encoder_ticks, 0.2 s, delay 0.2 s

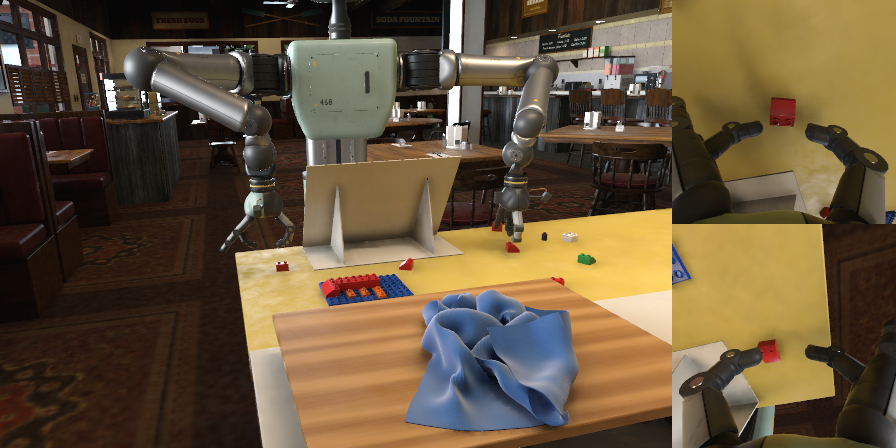R joints 98 51 -123 128 -65 -13 -103, 372 -241 74, 0 0 -100, -7 -100 0, 45, tips 0 -32 129, 23 102 129, 0 30 131, -23 101 131. L joints 92 86 -123 122 -62 -16 -71, 320 426 36, 0 0 -100, 97 -23 0, 44, tips 0 32 129, 23 -103 129, 0 -30 131, -23 -100 132. Torso joints 737. Base. Camera 1564 -204 450, -96 11 -26, 12 99 -3
3159,2626,643,3508,1310,1905,880,45,0,-32,129,23,102,129,0,30,131,-23,101,131,3098,3031,643,3438,1338,1868,1237,44,0,32,129,23,-103,129,0,-30,131,-23,-100,132,737,0,0,2048

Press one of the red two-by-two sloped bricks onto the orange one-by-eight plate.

3096,2587,638,3562,1317,1818,904,45,0,-32,130,23,102,129,0,31,131,-23,103,129,3096,3029,642,3436,1342,1866,1236,44,0,32,130,23,-103,129,0,-31,131,-23,-104,128,739,0,0,2048
